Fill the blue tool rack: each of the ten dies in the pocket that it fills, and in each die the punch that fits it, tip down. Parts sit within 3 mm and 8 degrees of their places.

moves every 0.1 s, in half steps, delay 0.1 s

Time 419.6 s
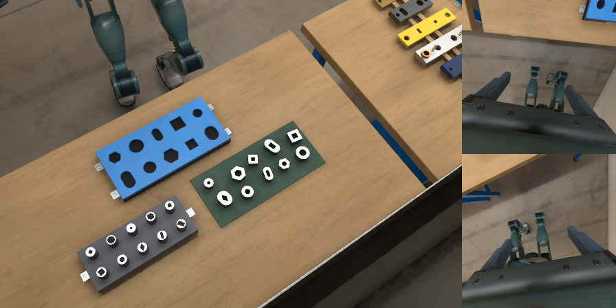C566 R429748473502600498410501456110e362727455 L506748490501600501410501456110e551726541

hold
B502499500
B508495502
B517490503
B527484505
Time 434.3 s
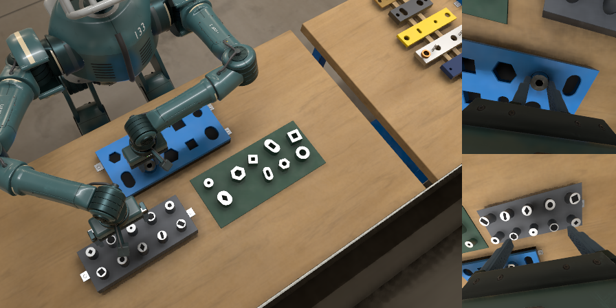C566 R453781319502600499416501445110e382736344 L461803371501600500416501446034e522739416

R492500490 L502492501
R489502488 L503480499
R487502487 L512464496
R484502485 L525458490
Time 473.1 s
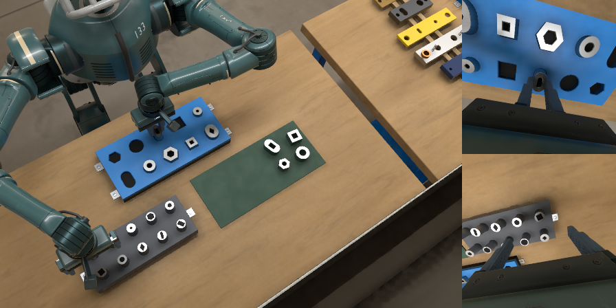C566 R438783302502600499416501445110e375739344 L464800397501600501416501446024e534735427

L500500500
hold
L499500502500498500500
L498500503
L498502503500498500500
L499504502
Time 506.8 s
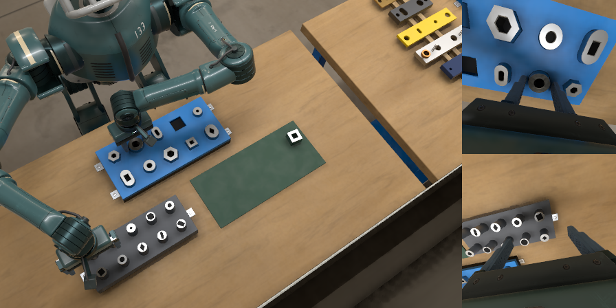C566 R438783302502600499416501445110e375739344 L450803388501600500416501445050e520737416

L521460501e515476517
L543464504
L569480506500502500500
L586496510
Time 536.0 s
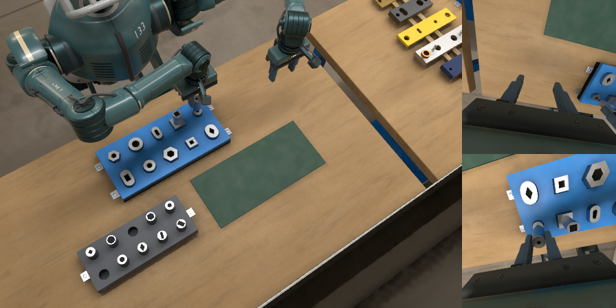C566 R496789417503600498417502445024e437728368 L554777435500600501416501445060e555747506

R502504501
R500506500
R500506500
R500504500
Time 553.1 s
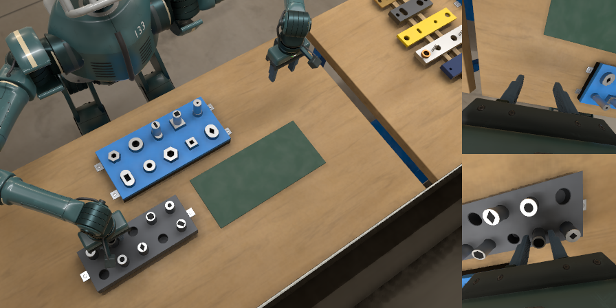C566 R443801316503600499416502445032e371745344 L554777435500600501416501445060e555746506

hold
hold
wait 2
R500490500
R500478500
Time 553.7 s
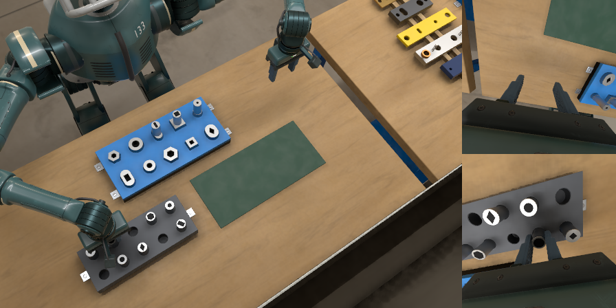C566 R443801316503600499416502445024e371745344 L554777435500600501416501445060e555746506

R500456500e502476504
R501438503
R504424509
R503424521
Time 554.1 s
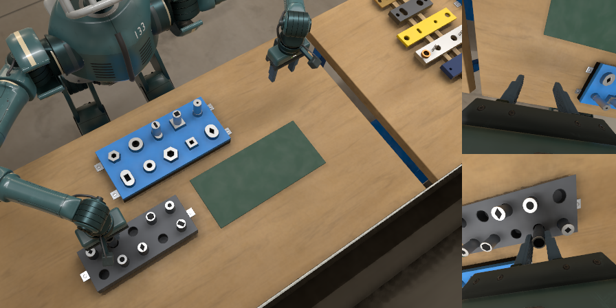C566 R443793316503600499416502445024e371742344 L554777435500600501416501445060e555747506

R504450550
R507480575
R509494586
R511498587
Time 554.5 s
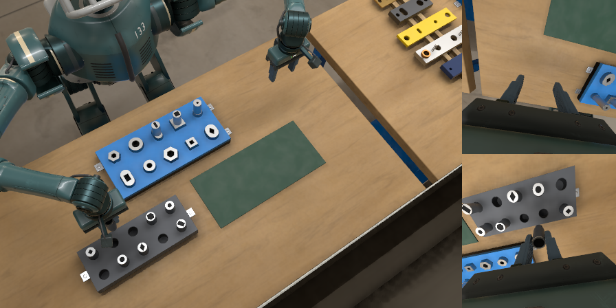C566 R444783326503600499416502445024e370737345 L554777435500600501416501445060e555747506

R512500589e501488503
R512500589
R512500589
R511500590
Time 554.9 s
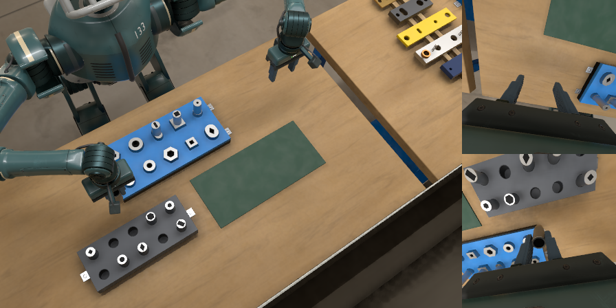C566 R447782344503600498416502445024e370735346 L554777435500600501416501445060e555747506

R510498589
R511498587
R511496587e532476502
R512496589
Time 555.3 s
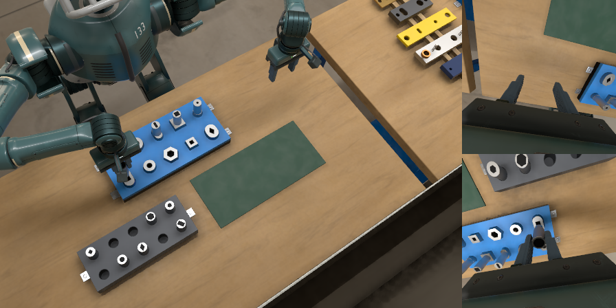C566 R449783366503600499416502445024e376732346 L554777435500600501416501445060e555747506

R511500587
R508504584
R508518566500498500500
R506532546e534498503
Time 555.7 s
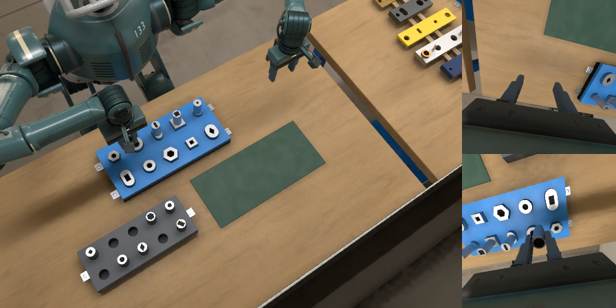C566 R451783382503600499416502445024e383729346 L554777435500600501416501445060e555746506

R504534524502500501500
R502524508
R500512500
hold
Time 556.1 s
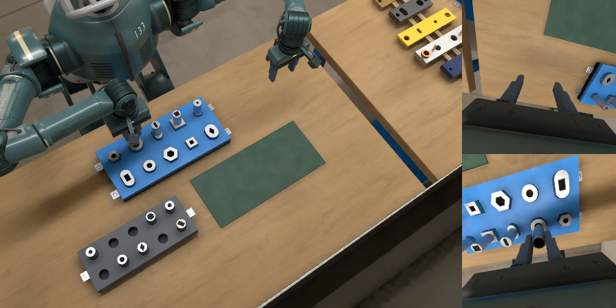C566 R452789388503600499417502445024e388729346 L554777435500600501416501445060e555747506

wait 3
R500500500
R502502501
R502504501
R500504500
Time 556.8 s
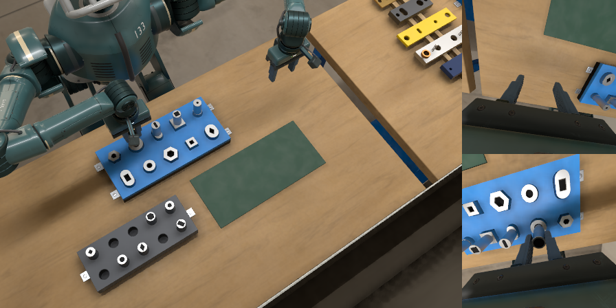C566 R452790388503600499417502445024e388730346 L554777435500600501416501445060e555747506

R498504499
R500504500
R500504500
R500504500
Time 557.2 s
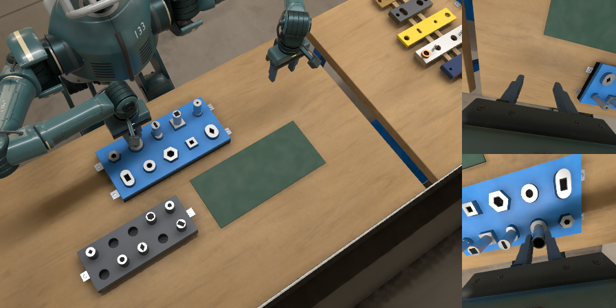C566 R452791388503600499417502445024e388730346 L554777435500600501416501445060e555747506

R500504500
R500506500
R500508500
R500508500
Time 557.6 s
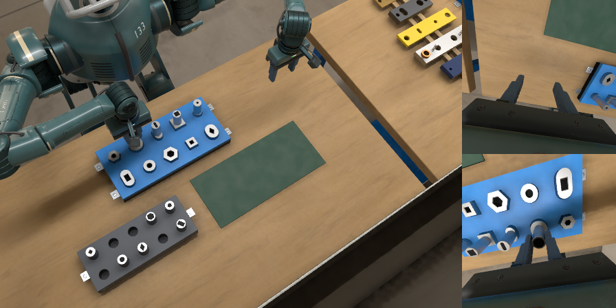C566 R452792388503600499417502445024e388731346 L554777435500600501416501445060e555747506

R500506500
R500506500
R500506500
R500506500
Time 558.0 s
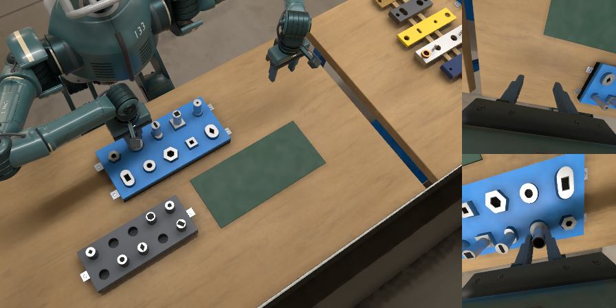C566 R452794388503600499417502445024e389732345 L554777435500600501416501445060e555747506

R500504500
hold
hold
R500502500500500500518
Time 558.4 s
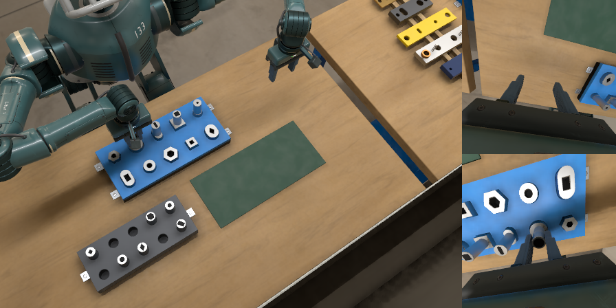C566 R452795388503600499417502445024e389732345 L554777435500600501416501445060e555747506

hold
hold
hold
R500494500
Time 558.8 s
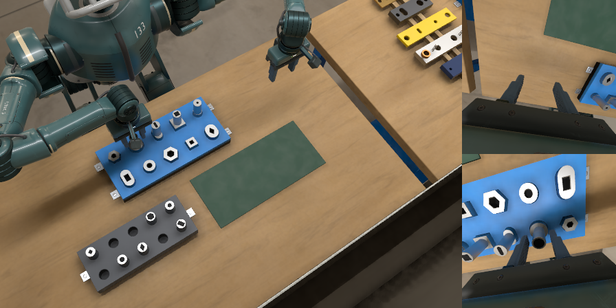C566 R452795388503600499417502445042e389733345 L554777435500600501416501445060e555747506

R500486500
R501470498
R504450493e492472509
R514452474
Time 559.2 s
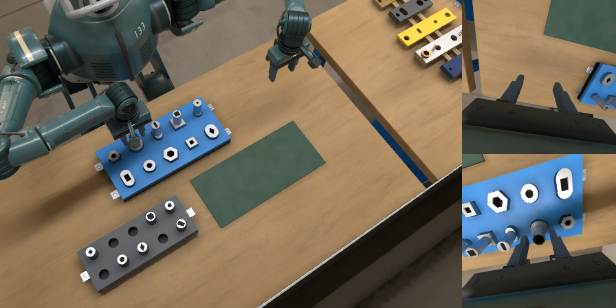C566 R452791388503600499417502445042e388731346 L554777435500600501416501445060e555747506

R531472448
R542492427
R547500419
R547500419
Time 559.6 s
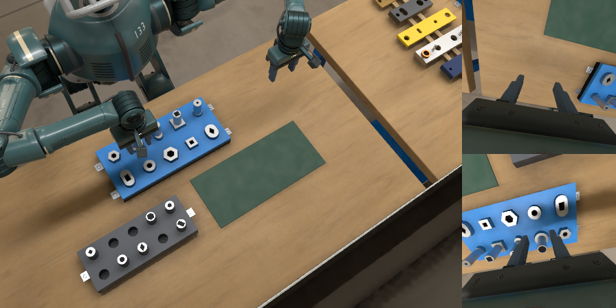C566 R459786376503600499417502445042e388730346 L554777435500600501416501445060e555747506

R547500419e522506500
R547502419
R546502420
R547504419
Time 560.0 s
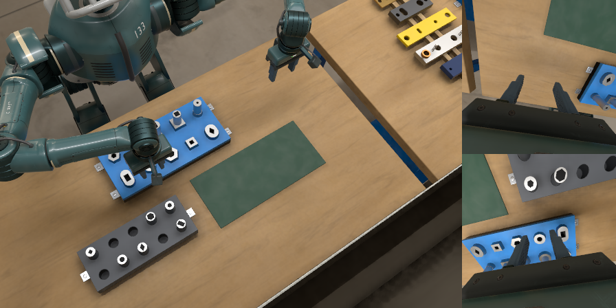C566 R469786359502600499417502445042e392732346 L554777435500600501416501445060e555747506

R549504420
R541514431
R531532448
R518540469
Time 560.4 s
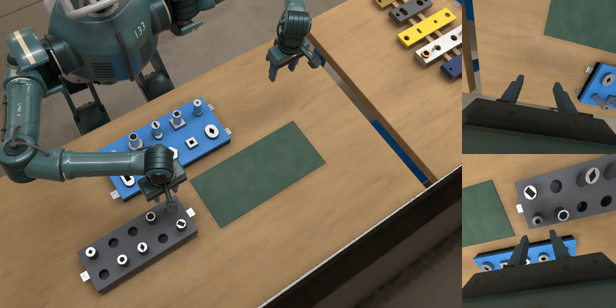C566 R478788343502600499417502445042e401735346 L554777435500600501416501445060e555747506

R509534487
R502520497
hold
hold
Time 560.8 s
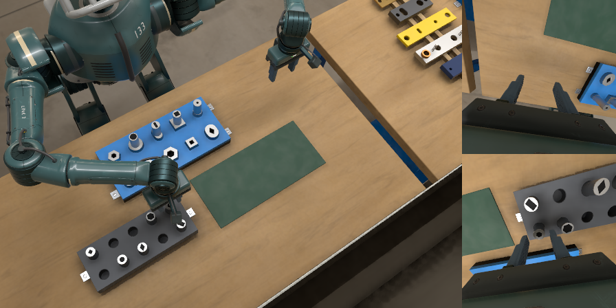C566 R480794341503600499417502445042e403739346 L554777435500600501416501445060e555747506

hold
R500506500
R500514500
R500524500
R500530500
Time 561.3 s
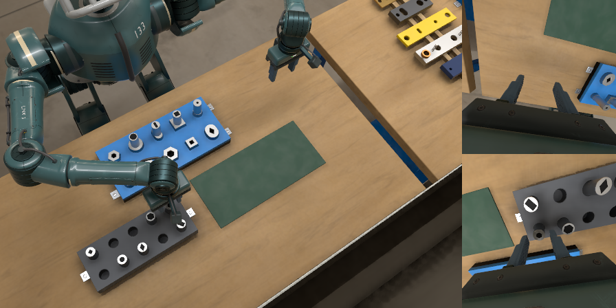C566 R480795341503600499417502445042e403740346 L554777435500600501416501445060e555747506

R500526500e500504500
R500518500
hold
R500502500
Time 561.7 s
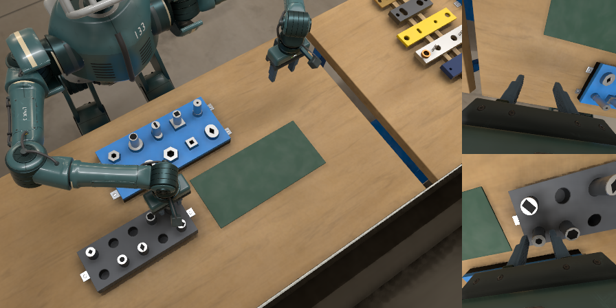C566 R480800341503600499417502445042e403741345 L554777435500600501416501445060e555747506

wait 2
R500500500500500500460
R500500500500500500460
R500500500500500500460
hold
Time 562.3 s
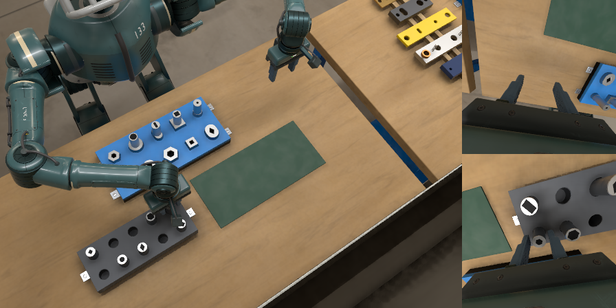C566 R480801341503600499417502445031e403741345 L554777435500600501416501445060e555747506

hold
hold
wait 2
R500492500
R500478500
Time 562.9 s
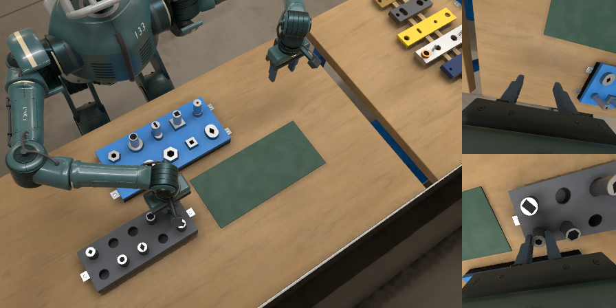C566 R480801341503600499417502445024e403741345 L554777435500600501416501445060e555747506

R502454501
R501436503
R493426507500502500500
R480426516499504502500
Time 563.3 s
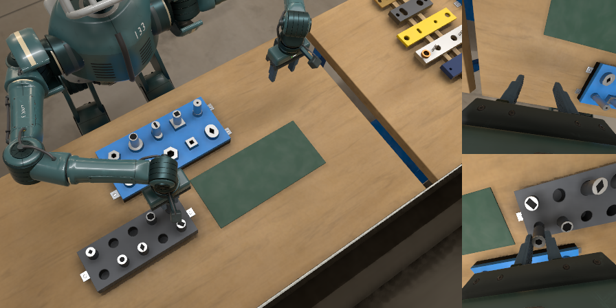C566 R480791341503600499417502445024e403738346 L554777435500600501416501445060e555747506

R458450537500506500500
R440478554500508500500
R430496562500510500500
R430500562502510501500e437488498
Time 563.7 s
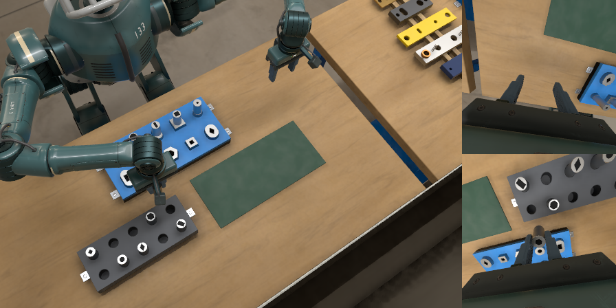C566 R470782349503600498414501449024e395733346 L554777435500600501416501445060e555747506

R431500563502510501500
R431500563502510501500
R431500563500510500500
R431498563500508500500
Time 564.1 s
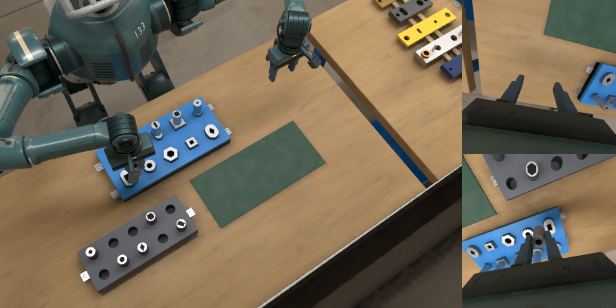C566 R455782362503600498410501455024e382731346 L554777435500600501416501445060e555747506

R431498563502508501500e449492510
R434502560502510501500
R444518550
R461534535502504501500
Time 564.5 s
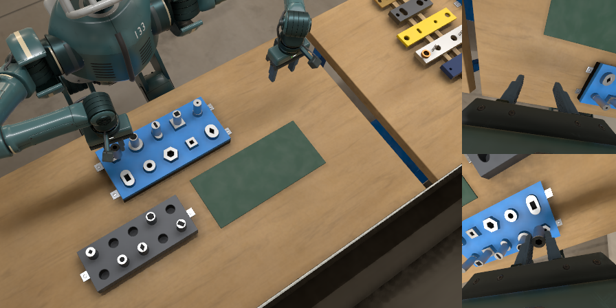C566 R441782375503600497408501461024e371730348 L554777435500600501416501445060e555747506

R481536519
R493526507
R499514502
hold
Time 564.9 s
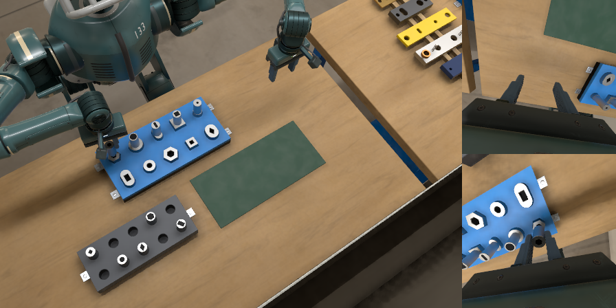C566 R438789378502600498407501462024e367733347 L554777435500600501416501445060e555747506

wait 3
R502500501
R500502500
R499504502
R499504502
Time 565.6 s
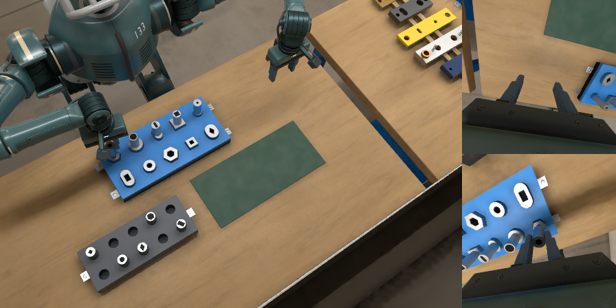C566 R438790378502600498407501462024e368733347 L554777435500600501416501445060e555747506

R500504500
R500506500
hold
R500504500
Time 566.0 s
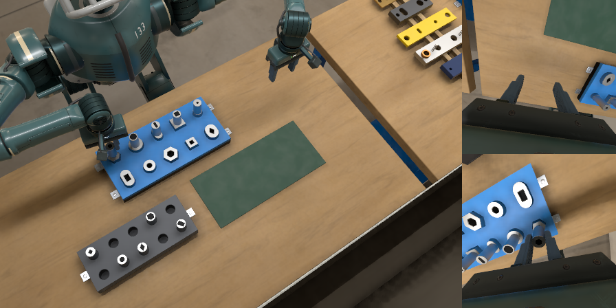C566 R438791378502600498407501462024e368734347 L554777435500600501416501445060e555747506

R501506498
R500508500
R500508500
R500508500
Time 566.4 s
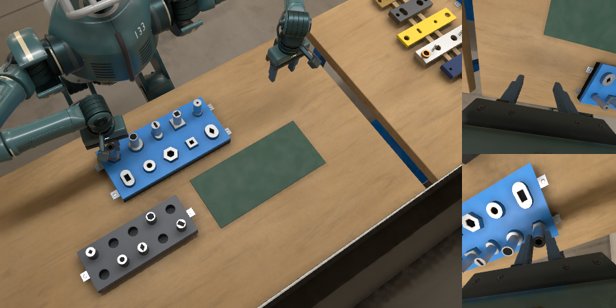C566 R438793378502600498407501462024e368735347 L554777435500600501416501445060e555747506

R500506500
R500506500
R500506500
R500506500
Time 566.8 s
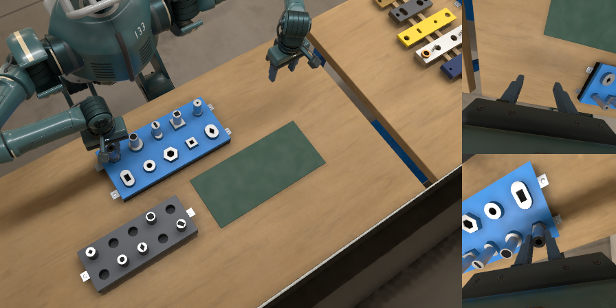C566 R438794378502600498407501462024e368735346 L554777435500600501416501445060e555747506

R500504500e502494501
R500502500
hold
hold
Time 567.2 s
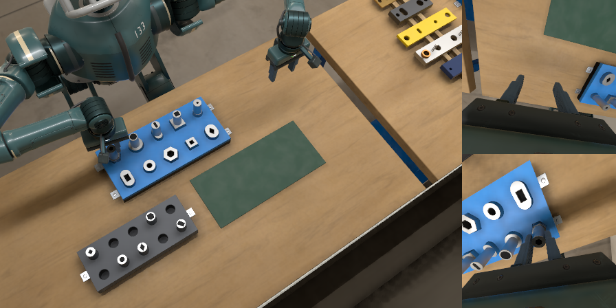C566 R438795378502600498407501462024e368735346 L554777435500600501416501445060e555747506

hold
R500502500500498500518
hold
hold
hold
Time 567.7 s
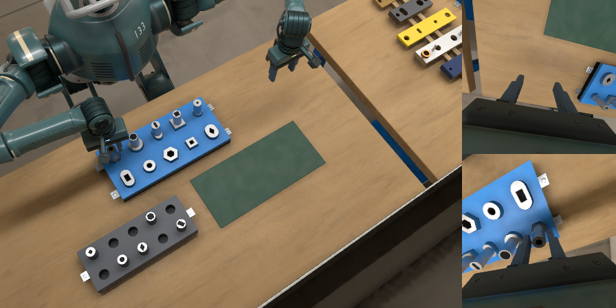C566 R438795378502600498408501461037e368735346 L554777435500600501416501445060e555747506

R500496500
R500488500
R501470498
R503452492
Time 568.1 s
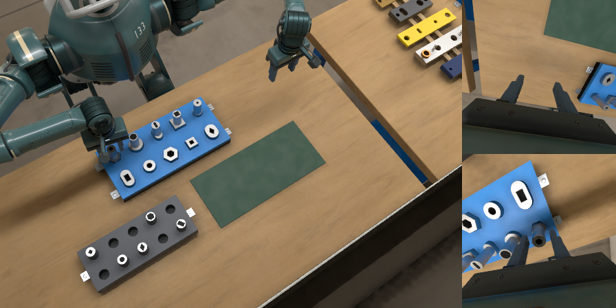C566 R438794378502600498408501461042e368735347 L554777435500600501416501445060e555747506

R510454473
R524476444500498500500
R532494423500496500500
R531502418499492502500e512506496
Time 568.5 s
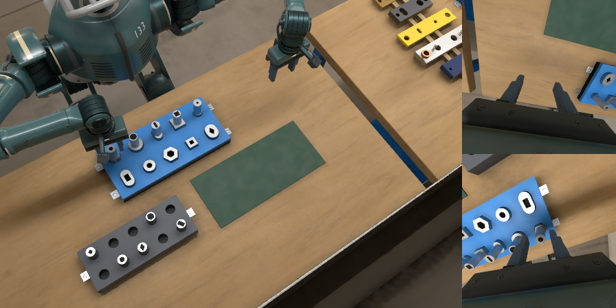C566 R440786372503600498408502461042e367733347 L554777435500600501416501445060e555747506

R531500418499492502500
R534498417498492499500
R534500417498492499500
R532500416498492499500
